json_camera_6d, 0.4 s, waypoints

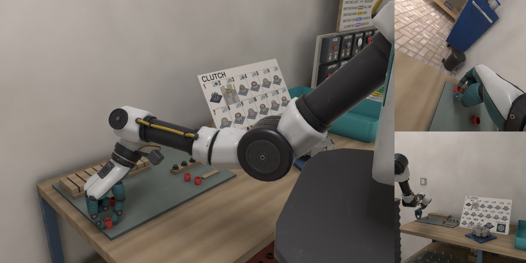R -203 202 802, 1 93 37, -82 22 -53, 5, tips 15 32 124, 15 62 125, 7 43 71, -10 40 62, -21 40 56. Base. Camera 512, -1 -93 -37
{"arm": {"position": [-0.203, 0.202, 0.802], "rotation": [0.576, 0.302, -0.759, -0.817, 0.219, -0.533], "gripper": 0.005, "thumb": [0.015, 0.032, 0.124], "index": [0.015, 0.062, 0.125], "middle": [0.007, 0.043, 0.071], "ring": [-0.010, 0.040, 0.062], "little": [-0.021, 0.040, 0.056]}, "base": [0.000, 0.000, 0.000]}

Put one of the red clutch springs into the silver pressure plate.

{"arm": {"position": [-0.182, 0.162, 0.804], "rotation": [0.455, 0.285, -0.844, -0.889, 0.207, -0.409], "gripper": 0.000, "thumb": [0.016, 0.042, 0.121], "index": [0.016, 0.054, 0.122], "middle": [0.007, 0.043, 0.066], "ring": [-0.010, 0.041, 0.058], "little": [-0.021, 0.040, 0.053]}, "base": [0.000, 0.000, 0.000]}
